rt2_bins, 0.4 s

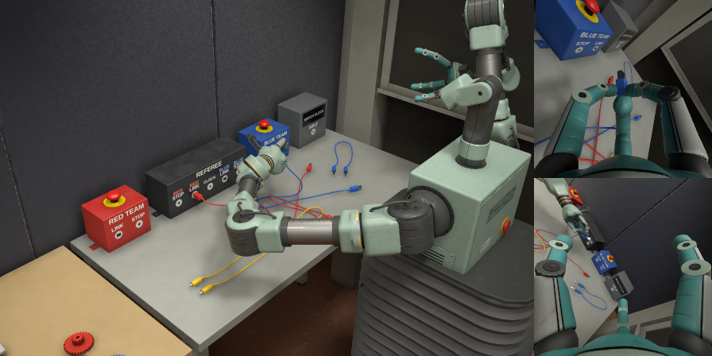R 347 -311 387, 82 56 -7, 54 -75 37, 142, tips 0 -82 147, 71 41 147, -71 41 147. L 614 -20 153, 34 -91 -24, -13 -30 94, 15, tips 0 12 140, 9 -11 146, 18 11 96. Base. Camera -407 1164 1027, 58 -63 -53, -73 -68 1

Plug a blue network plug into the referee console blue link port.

0 128 128 128 128 128 128 0 128 128 128 128 128 128 128 128 128 158 175 105 91 187 176 254 128 128 128 128 128 128 128 128 128 128 128 128
